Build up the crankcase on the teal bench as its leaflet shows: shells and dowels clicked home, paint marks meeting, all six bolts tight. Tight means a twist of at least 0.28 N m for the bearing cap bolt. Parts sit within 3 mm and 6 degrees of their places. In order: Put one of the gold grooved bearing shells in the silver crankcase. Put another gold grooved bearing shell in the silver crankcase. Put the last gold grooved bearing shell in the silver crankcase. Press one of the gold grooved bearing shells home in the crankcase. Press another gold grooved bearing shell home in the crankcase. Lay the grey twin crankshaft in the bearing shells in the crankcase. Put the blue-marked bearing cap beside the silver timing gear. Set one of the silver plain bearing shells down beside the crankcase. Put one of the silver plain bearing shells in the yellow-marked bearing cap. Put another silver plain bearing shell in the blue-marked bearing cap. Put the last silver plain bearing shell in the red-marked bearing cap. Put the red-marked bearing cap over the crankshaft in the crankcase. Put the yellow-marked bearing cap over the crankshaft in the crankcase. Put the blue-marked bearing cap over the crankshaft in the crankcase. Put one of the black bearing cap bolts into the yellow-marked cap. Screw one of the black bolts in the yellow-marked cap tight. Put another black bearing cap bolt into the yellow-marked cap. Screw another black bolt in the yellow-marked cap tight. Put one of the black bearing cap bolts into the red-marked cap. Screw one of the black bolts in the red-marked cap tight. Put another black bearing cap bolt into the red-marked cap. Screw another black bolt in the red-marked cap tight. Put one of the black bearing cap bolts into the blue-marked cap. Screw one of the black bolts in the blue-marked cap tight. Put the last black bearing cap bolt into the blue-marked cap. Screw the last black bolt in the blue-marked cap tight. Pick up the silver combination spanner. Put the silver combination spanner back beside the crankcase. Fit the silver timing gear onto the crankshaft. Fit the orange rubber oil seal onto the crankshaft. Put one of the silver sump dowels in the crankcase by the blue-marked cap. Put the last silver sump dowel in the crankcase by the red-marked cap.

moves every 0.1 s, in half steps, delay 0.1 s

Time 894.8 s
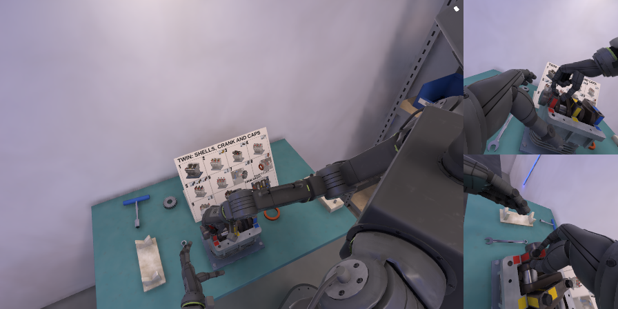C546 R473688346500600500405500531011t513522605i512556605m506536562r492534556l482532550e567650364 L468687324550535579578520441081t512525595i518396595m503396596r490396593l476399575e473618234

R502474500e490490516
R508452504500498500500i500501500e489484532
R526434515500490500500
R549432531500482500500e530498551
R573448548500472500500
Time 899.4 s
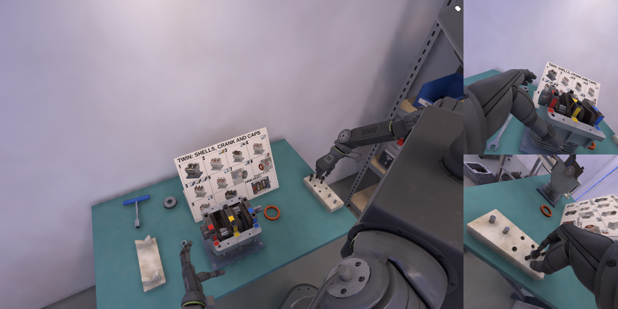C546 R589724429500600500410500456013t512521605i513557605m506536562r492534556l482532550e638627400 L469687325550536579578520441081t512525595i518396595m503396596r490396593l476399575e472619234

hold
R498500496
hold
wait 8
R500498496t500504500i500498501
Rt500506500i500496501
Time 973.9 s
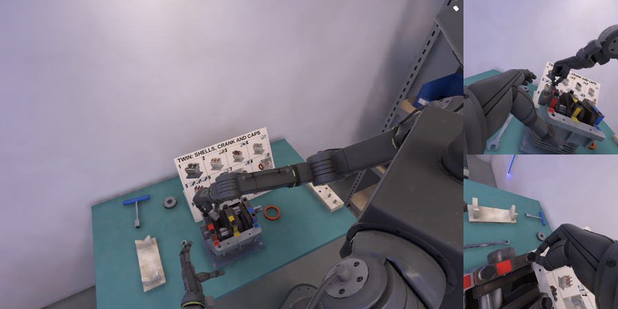C546 R464688364500600500411500545000t509534603i515541604m506538553r492536547l482535543e559643371 L468687324550535579578520441081t512525595i518396595m503396596r490396593l476399575e473618234

R502498498500502500500t504500502
hold
R502498500500500500500t504495501i500505500m500500502
Rt504489501i499507500
Rt505488500
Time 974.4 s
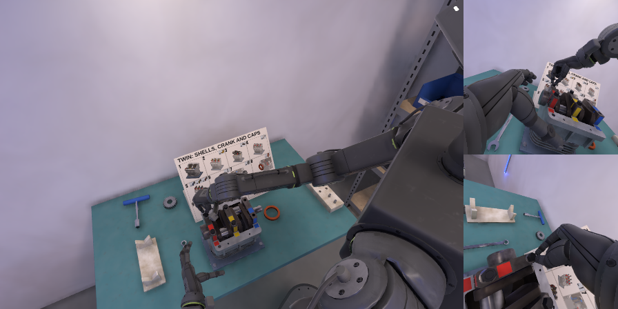C546 R463688364500600500412500547000t509534604i513547605m505537562r492534555l482533550e558643370 L468687324550535579578520441081t512525595i518396595m503396596r490396593l476399575e473618234

Rt505489500
Rt506492500
hold
hold
Rt501502501
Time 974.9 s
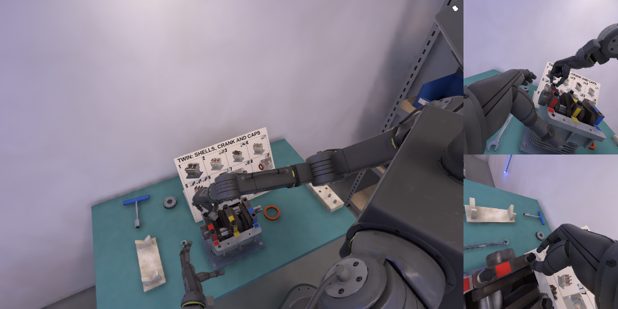C546 R463688364500600500411500546010t512522604i513553606m505537562r492534555l482533550e558643370 L468687324550535579578520441081t512525595i518396595m503396596r490396593l476399575e473618234

Rt498505501
R504500502t498506500
Rt498506500
Rt499506499
Rt500506499
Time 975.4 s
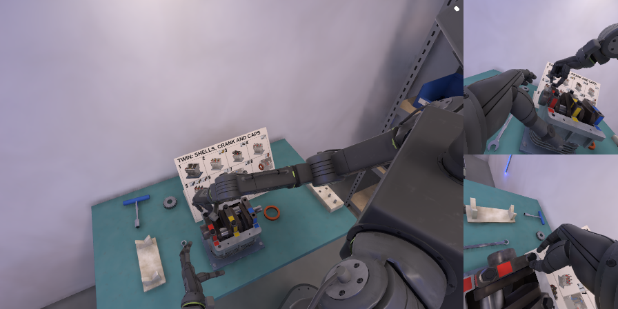C546 R463688364500600500411500546010t513522605i513553606m505537562r492534555l482533550e559643370 L468687324550535579578520441081t512525595i518396595m503396596r490396593l476399575e473618234

R502498500t500506499
hold
Rt501506499
Rt501507498
Rt502507498
hold
R502498500500486500500t502507498
R504498500500462500500
R506498500500438500500t502507498
R508498500500426502500t502507498
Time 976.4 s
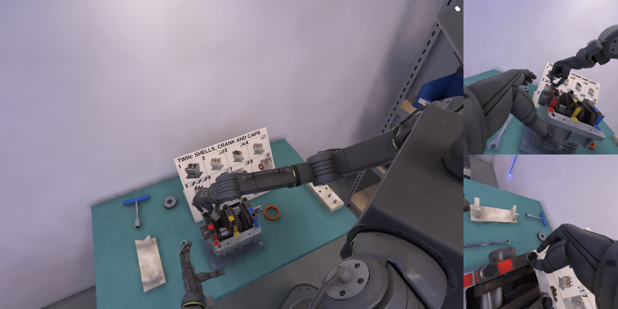C546 R464688364501600500408501540007t512525604i513553606m505537562r492534555l482533550e559643372 L468687324550535579578520441081t512525595i518396595m503396596r490396593l476399575e473618234

R508496502498420502500t501505499
R508496502498420500500t500500501
R506496502498420500500t499497501
R506496502498422500500t499495501
R506498502498424502500
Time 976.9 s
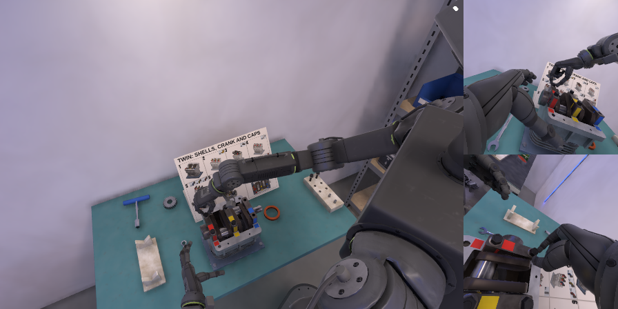C546 R465688364501600501401501487003t513529604i513553606m505537562r492534555l482533550e561639381 L468687324550535579578520441081t512525595i518396595m503396596r490396593l476399575e473618234

R506496502498430502500
R504496500498452502500
R504496500
hold
R506498500i500498499
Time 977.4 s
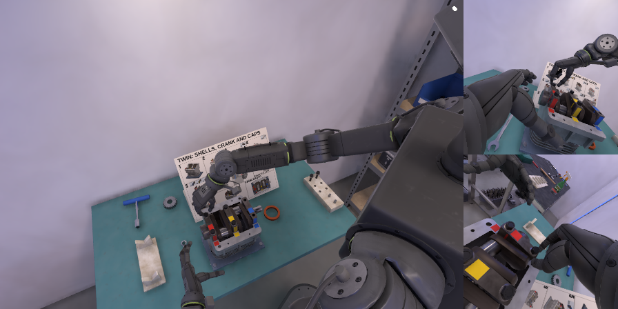C546 R465688364500600500415500447007t513525604i513554606m505537562r492534555l482533550e557634384 L468687324550535579578520441081t512525595i518396595m503396596r490396593l476399575e473618234

R506498498
hold
R506498498
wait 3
Rt500504500i500499500
hold
R504498500t500504500
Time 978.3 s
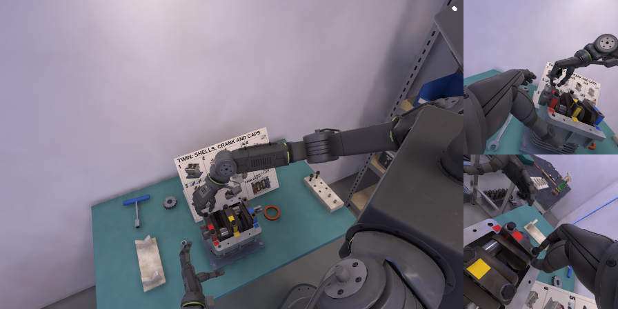C546 R465688364500600500415500447008t513525604i512555605m505536562r492534555l482533550e557634384 L468687324550535579578520441081t512525595i518396595m503396596r490396593l476399575e473618234

Rt500504500
Rt500504500
Rt500504500
Rt500504500
Rt500504500
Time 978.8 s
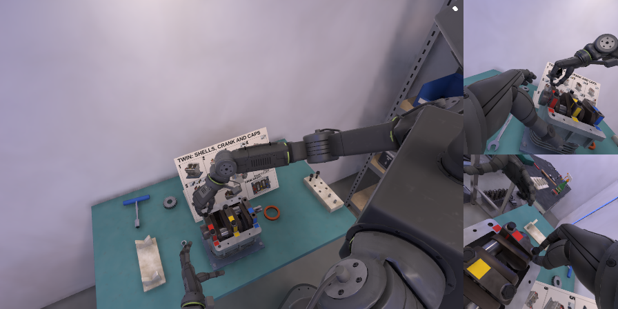C546 R465688364500600500415500447001t513532604i512556606m505536562r492534555l482533550e557634384 L468687324550535579578520441081t512525595i518396595m503396596r490396593l476399575e473618234

Rt500502500i501497499
Rt500503498i501493498m500500499
Rt501506497i502490497m500500497r500500497l501500498
hold
Rt501506497i502489497m500500497
Rt501507497i502488497m500500497r500500498l500500498
R504498500t501509497i502487496r500500498
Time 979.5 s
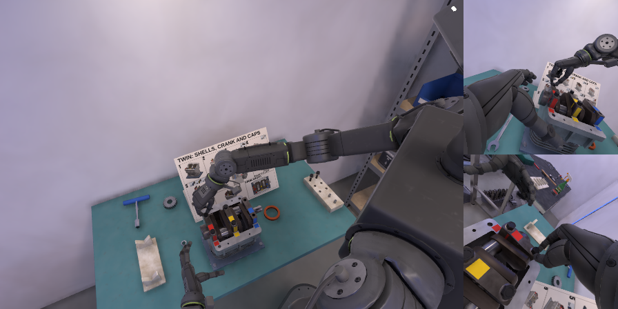C546 R465688364500600500415500447000t513536603i513554605m505537560r492534553l482533548e557634384 L468687324550535579578520441081t512525595i518396595m503396596r490396593l476399575e473618234

Ri502486496m500500497r500500498l500500498
Rr500500498l501501498
Rm500500498r500500498
Rt502509496m500500498r500501498l500501498
R504498500m500500498r500501498
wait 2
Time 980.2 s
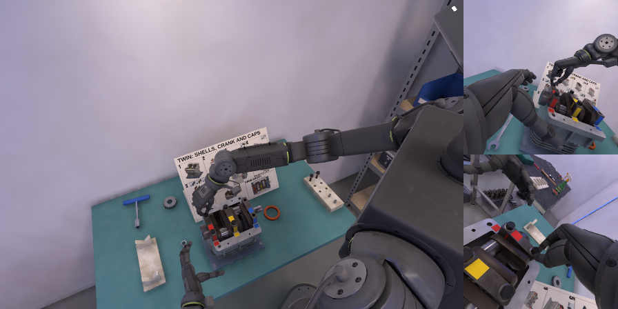C546 R465688364500600500415500447000t512537603i513553605m505537554r492535548l482534544e557634384 L468687324550535579578520441081t512525595i518396595m503396596r490396593l476399575e473618234

Rm500501499r500501499l500501499
hold
R504498500
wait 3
R504498500500508500500
R504498500500530500500
R506498500500554500500
R506498500500572500500
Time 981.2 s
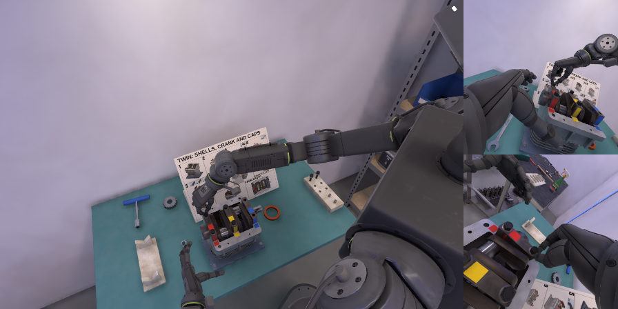C546 R465688364500600500411500454000t512538603i513550605m505538553r492536547l482535543e557634384 L468687324550535579578520441081t512525595i518396595m503396596r490396593l476399575e473618234

R506498498500578500500t502508497
R504498498500582502500
R504496500500582502500
R502496500500582502500
R504498500502582502500t500493502i499501501m500499510r500498508l500498507
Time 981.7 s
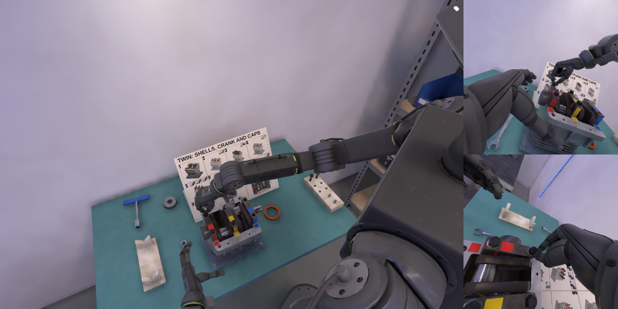C546 R466688364501600500400501508000t512539602i514547604m505538553r492536547l482535543e562640380 L468687324550535579578520441081t512525595i518396595m503396596r490396593l476399575e473618234

R504498498502576502500i499499501
R504498498502552502500
Ri500496500
R504498500500496500500i501496500
Ri501496500
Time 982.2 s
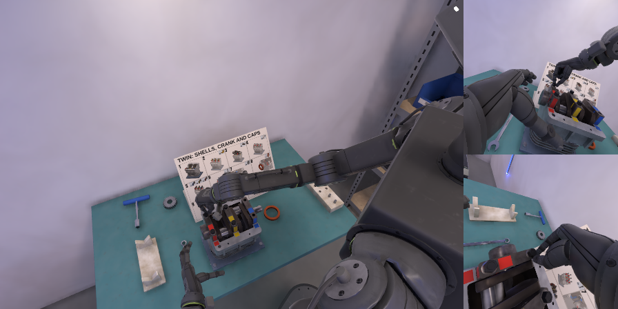C546 R466688364500600500411500545000t512533604i514546605m505537563r492534555l482533550e561644371 L468687324550535579578520441081t512525595i518396595m503396596r490396593l476399575e473618234

Rt501503499i500496498m500500499
Rt501509497i501492496m500500498r500500498l501500499
Rt502514495i502487494m500500497l501500498
Ri502488495r500500498
Rt502507498i502492497
Rt501497500i500502499m500500501r500500501l500500501
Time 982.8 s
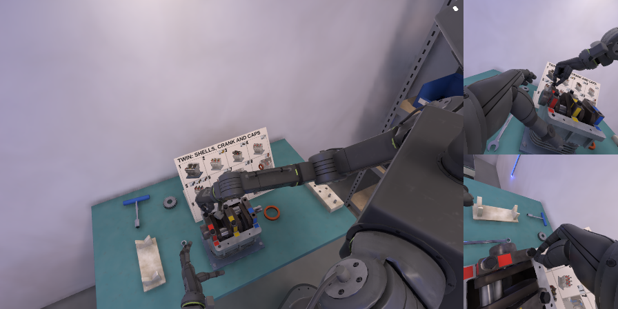C546 R466688364501600500409501541000t512536603i514544605m505537560r492534553l482533548e561644372 L468687324550535579578520441081t512525595i518396595m503396596r490396593l476399575e473618234

Rt501490501i499509500m500500503r500500502
Rt500490501i498509500
Rt500492501i499508501l500500501
Ri499503501r500500501
hold
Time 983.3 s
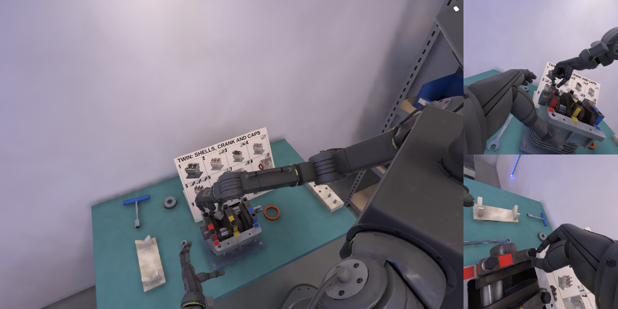C546 R466688364500600500409501541005t512527604i513553605m505537563r492534555l482533549e561644372 L468687324550535579578520441081t512525595i518396595m503396596r490396593l476399575e473618234

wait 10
R502498500500498500500
R502498498
R502498498500496500500
hold
R504498498
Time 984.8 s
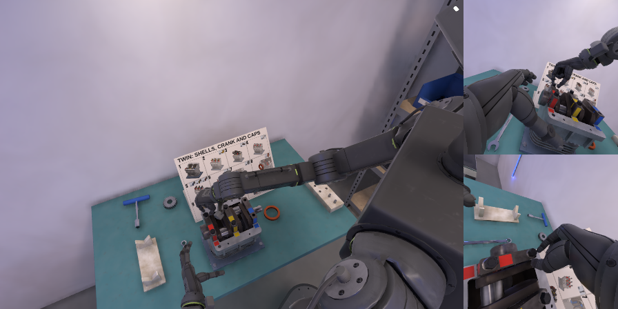C546 R465688364501600500408501539007t512525604i513554606m505537563r492534555l482533550e561644372 L468687324550535579578520441081t512525595i518396595m503396596r490396593l476399575e473618234

hold
R502500498
hold
hold
hold
hold
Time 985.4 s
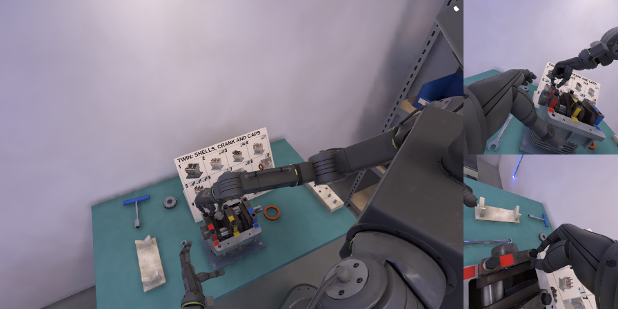C546 R465688364501600500408501539007t512525604i513554606m505537563r492534555l482533550e561644372 L468687324550535579578520441081t512525595i518396595m503396596r490396593l476399575e473618234

Rt500505500i501494500
hold
R504498500t500505500i501493500
Rt500505500i501493500
Rt500501500i500497499
Rt501505498i501493497m500500499r500500499
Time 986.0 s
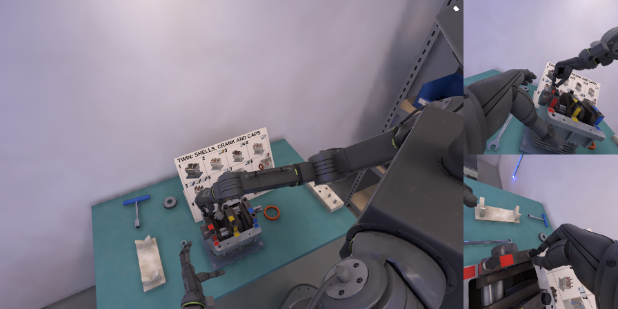C546 R465688364501600500408501539000t512531605i513547607m505537563r492534555l482533550e561644372 L468687324550535579578520441081t512525595i518396595m503396596r490396593l476399575e473618234

Rt501507497i501491496m500500497r500500497l500500498
Rt501508497i502491496
Ri502491495m500500497
R504498498t502507497i502490495m500500497r500500498l501500498
Rt502508497i502488494r500500498
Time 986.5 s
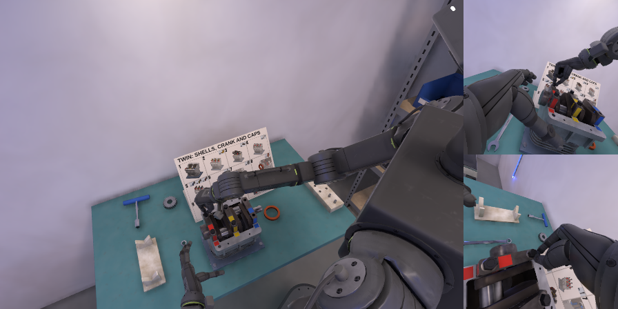C546 R465688364501600500408501539000t512535603i514544606m505537559r492533553l482533548e561644372 L468687324550535579578519441081t512525595i518396595m503396596r490396593l476399575e473618234

Rm500500497r500500498l500500498
Rr500500498l500500498
Rm500500498r500500498
Rt501498502i500501500m500500506r500500505l500499505
R502496500
Rt501500502l500500504
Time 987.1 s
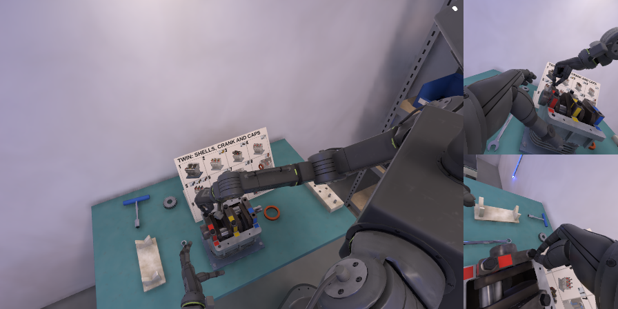C546 R465688364501600500408501539000t512536603i514545605m506537557r492533551l482533546e561644372 L468687324550535579578520441081t512525595i518396595m503396596r490396593l476399575e473618234

R502498500
Rt501504498i501494498
Rt501505498i501492498m500500497r500500498l500500498
hold
R504498500r500500497
Rm500500497l501500498
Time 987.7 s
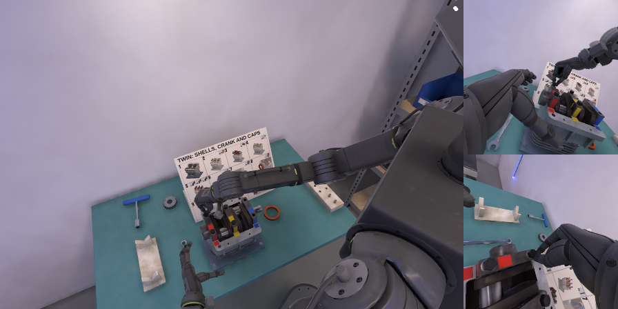C546 R465688364501600500408501539000t511535604i514544605m506537559r492533553l482533548e561644372 L468687324550535579578520441081t512525595i518396595m503396596r490396593l476399575e473618234

Rr500500498
Rm500500497r500501498l500500498
Rl500501499
Rl500501499
Rr499501499l500501499
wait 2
Rt502505498
hold
Rr500501499
Rl500500499
Ri501493498m500500499
R504490500i501494498
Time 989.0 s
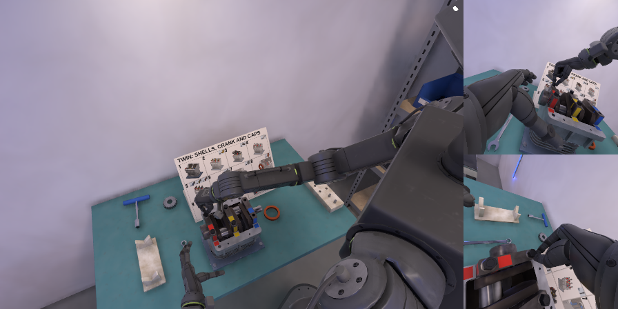C546 R465688364501600500408501539000t512536604i514544605m506537556r491535549l482534545e561644372 L468687324550535579578520441081t512525595i518396595m503396596r490396593l476399575e473618234

R502472498t501498500i500500499m500500502r500499502l500500501
R510452504500498500500t501490501i499509500m500500505r500499503l501498503
R528434513500490500500t501486501i499513500m500499506r500498506l500499505e517490544
R555432528500480500500r500499504
R579450546500468500500m500500503
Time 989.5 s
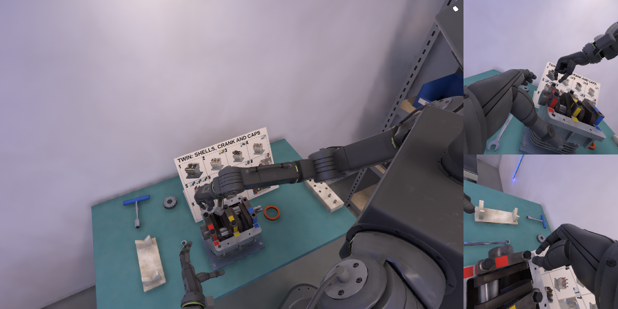C546 R466682365501600500407501538004t513528605i513551605m506537559r492534552l482533547e562643375 L468687324550535579578520441081t512525595i518396595m503396596r490396593l476399575e473618234

R598472555500460500500r500500501
R608488561500454500500r500500501l501500501
R610496563500452500500e611480587
R612500561500452500500
R612500561500452500500
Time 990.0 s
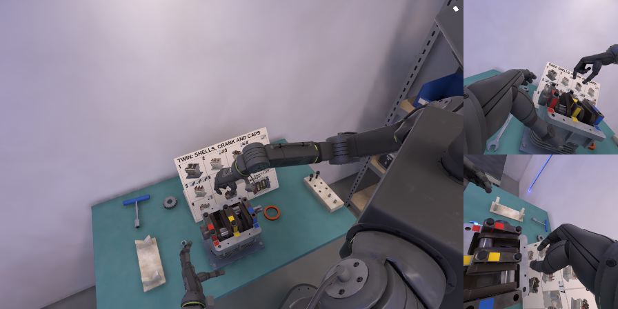C546 R482675374500600500401500515013t513521605i513558606m506536562r492534555l482533550e580642392 L468687324550535579578520441081t512525595i518396595m503396596r490396593l476399575e473618234

R612498561498454498500
R610498563498454498500
R610498563498454498500
R612502563498454500500
R612506563498460500500
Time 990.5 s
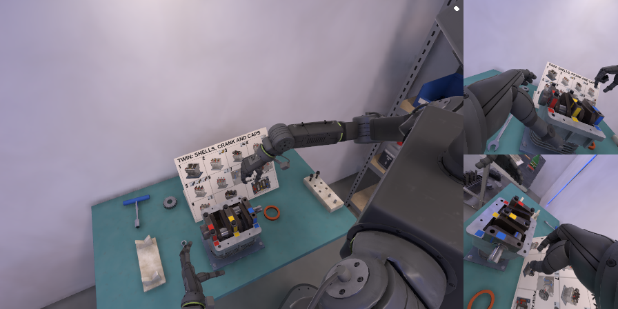C546 R507675388500600501402500478013t513521605i513558606m506537562r492534555l482533550e602633405 L468687324550535579578520441081t512525595i518396595m503396596r490396593l476399575e472618234

R610516563500468500500
R606526563500478500500
R602538561500486500500
R600546561
R598552559
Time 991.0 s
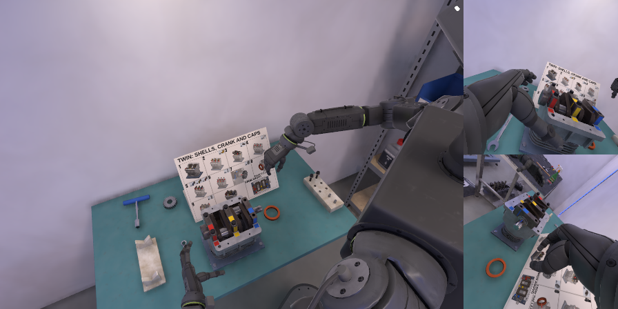C546 R528679401499600501409500457013t513521605i513558606m506537562r492534555l482533550e622623410 L469687324550535579578520441081t512525595i518396595m503396596r490396593l476399575e473618234

R598554561
R596554561
R596554561
R598554559
R598554559
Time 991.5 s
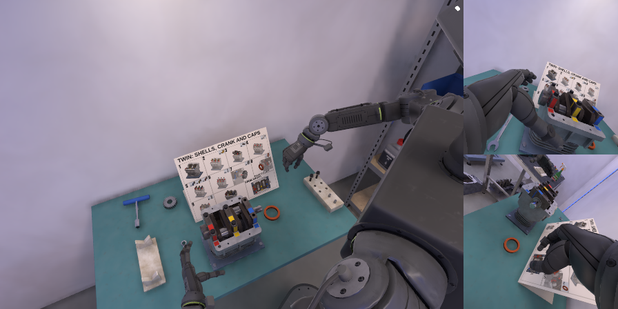C546 R546689412499600500410499456013t513521605i513558606m506537562r492534555l482533550e634617408 L469687324550536579578520441081t512525595i518396595m503396596r490396593l476399575e473618234

R598554559
R598552559
R594556557
R586566553
R571576544
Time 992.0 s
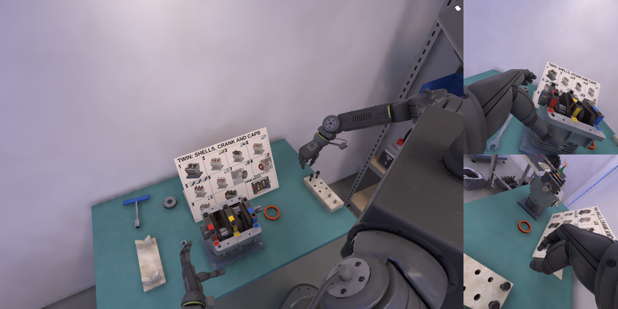C546 R568702426499600500410499457013t513521605i513558606m506537562r492534555l482533550e639616406 L469687324550536579578520441081t512525595i518396595m503396596r490396593l476399575e472618234

R549582527
R526578513
R510564504
R502548500
R500534498
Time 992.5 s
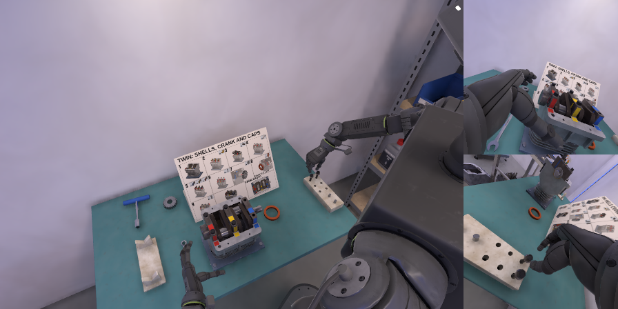C546 R578718432499600500410499457013t513521605i513558606m506537562r492534555l482533550e634627402 L469687325550536579578520441081t512525595i518396595m503396596r490396593l476399575e472618234

R500524498e480514499
R500518498
R500514498
R500510498
R502508498
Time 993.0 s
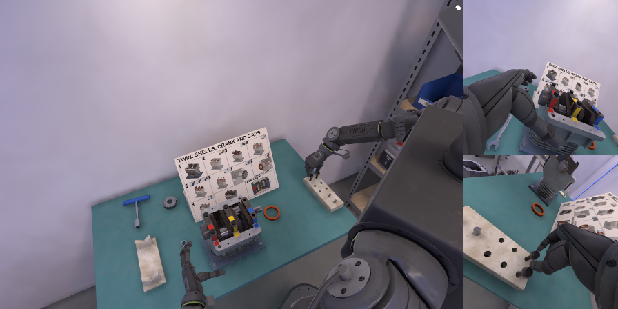C546 R577723432500600500410500457013t513521605i513558606m506537562r492534555l482533550e630631401 L469687324550536579578520441081t512525595i518396595m503396596r490396593l476399575e473618234

hold
hold
hold
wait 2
R500498498
R498498496
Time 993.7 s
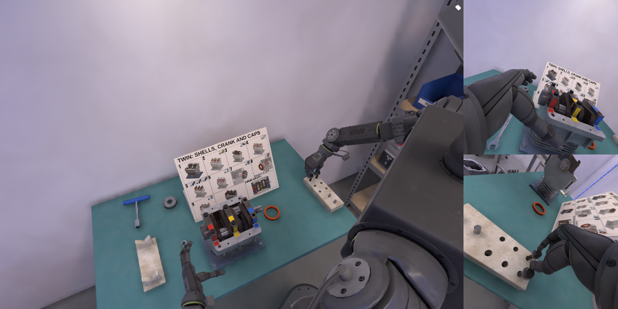C546 R577724432500600500410500457013t513521605i513558606m506537562r492534555l482533550e629631401 L469687324550536579578520441081t512525595i518396595m503396596r490396593l476399575e473618234

hold
hold
hold
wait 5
R500500498t500502500i500499500
R498500498t500506500i500494500
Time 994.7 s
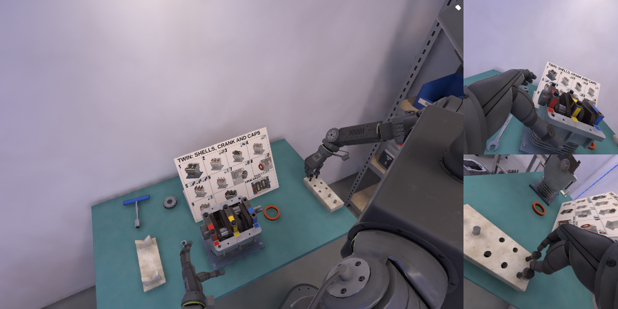C546 R577724432500600500410500457013t513521605i513558606m506537562r492534555l482533550e630631401 L469687325550536579578520441081t512525595i518396595m503396596r490396593l476399575e473618234

hold
R498498500t500506500i500494500
Rt500505500i501494500
Rt500502500i501496500
Rt500506498i501493498m500500499l500500499
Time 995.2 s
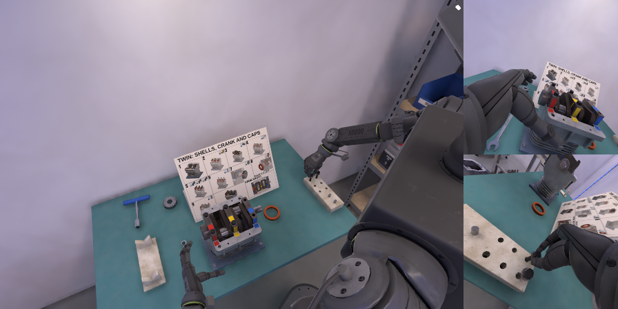C546 R576724432500600500410500457004t513527605i513551606m506537562r492534555l482533550e629631401 L469687324550536579578520441081t512525595i518396595m503396596r490396593l476399575e473618234

Rt501512495i502488495m500500497r500500498l500500498
Rt501516494i502485494
Ri502486494m500500497r500500497l500500498
Rt502516495m500500497l501500498
Rr500500498
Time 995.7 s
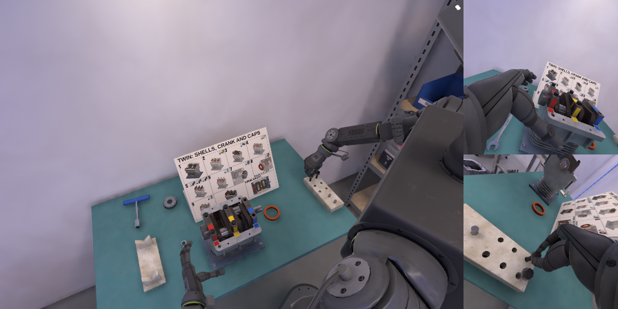C546 R576724432500600500410500457002t513528604i513549605m506537559r492534553l482533548e629631401 L469687325550536579578520441081t512525595i518396595m503396596r490396593l476399575e473618234

Rm500500497r500500498l500500498
hold
Ri503485495m500500497r500500498l500500498
R500494498
R500488498m500500498r500500498l500501498
R500478498
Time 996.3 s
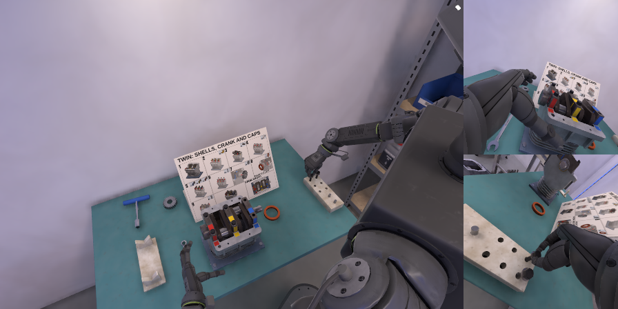C546 R576724432500600500410500457002t513529604i514550606m506537554r492533550l482533545e629631401 L469687325550536579578520441081t512525595i518396595m503396596r490396593l476399575e473618234

R502468498
R502460498i501484494m500501499r500501499l500501499
R502460498
R502458498
R500452498
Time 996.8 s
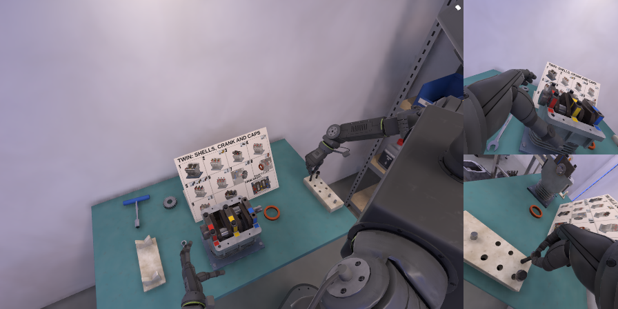C546 R576718432500600501410500456002t513529604i514550606m506538553r492534548l482535543e633627402 L469687324550536579578520441081t512525595i518396595m503396596r490396593l476399575e473618234

R500436496t503515495r500501499
R498412496
R492398488
R481392477e533416523
R467396463
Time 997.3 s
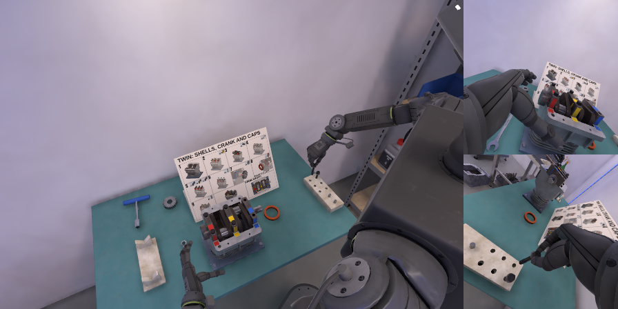C546 R576704431500600501410500457002t514528605i513550606m506538553r492535547l482535543e640616405 L469687325550536579578520441081t512525595i518396595m503396596r490396593l476399575e472618234

R452406449498498500500
R444414442
R438416438
R438420432498498500500
R436424430
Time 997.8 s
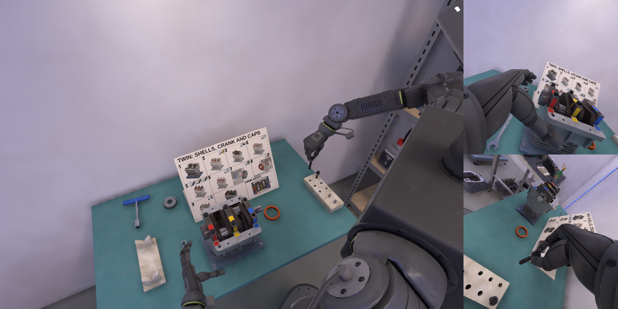C546 R568686423500600501410501456002t514528605i513550606m506538553r492535547l482535543e644603408 L469687325550536579578520441081t512525595i518396595m503396596r490396593l476399575e472619234

R434434424498496502500
R432444420498496502500t500515495r499501500
R429454416500494502500
R427464412
R425472410500494500500
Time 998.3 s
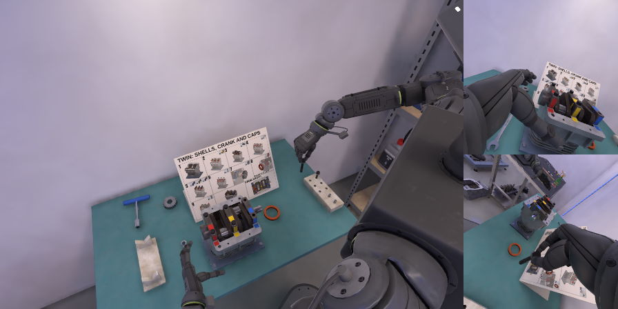C546 R553672407500600500411500454002t514528605i513550606m506538553r491536547l482535543e641604410 L469687324550536579578520441081t512525595i518396595m503396596r490396593l476399575e472619234

R423476408
R423478408498494502500
R425478408
R425476408500494502500
R427476408
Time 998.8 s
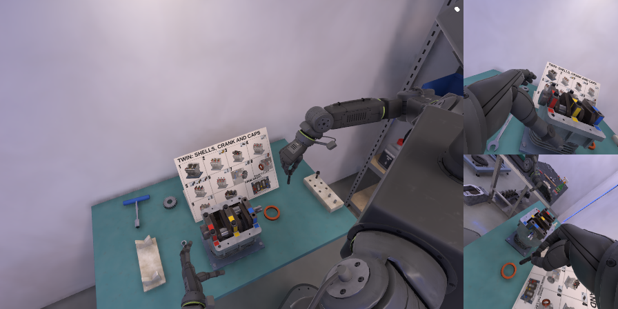C546 R537667388500600500413500450002t513528605i513550606m506538553r491536547l482535543e629618410 L469687324550536579578520441081t512525595i518396595m503396596r490396593l476399575e472619234

R423480410500494500500
R419486414
R414494423500496502500
R408504433
R410516445
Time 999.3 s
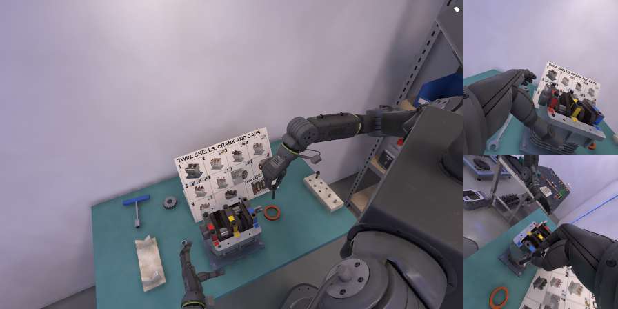C546 R522664372501600500415501448002t513528605i513550606m506538553r491536547l482535543e608631407 L468687324550536579578520441081t512525595i518396595m503396596r490396593l476399575e472619234

R423528456
R445534470
R471536483
R492530494
R502520500
